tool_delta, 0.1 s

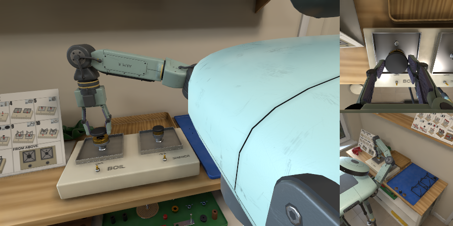R -263 292 576, 0 100 0, 98 0 20, 57. Base. Camera 443, -1 39 92, 100 4 0

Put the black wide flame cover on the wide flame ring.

R501501502500500500495
